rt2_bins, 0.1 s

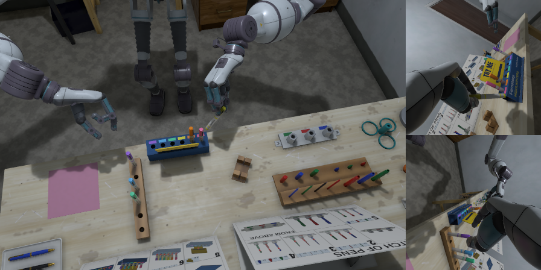R 724 -89 185, 60 37 -71, -52 85 0, 16, tips 21 32 153, 23 84 155, 9 54 93. L 650 273 180, 62 14 -77, -66 63 -41, 0, tips 21 -44 153, 24 -72 154, 9 -56 79. Base. Camera 1138 203 987, -44 1 -90, 1 100 1

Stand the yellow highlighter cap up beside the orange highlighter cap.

0 128 128 128 128 128 128 219 128 128 128 128 128 128 128 128 128 127 116 131 145 129 127 255 128 128 128 128 128 128 128 128 128 128 128 128
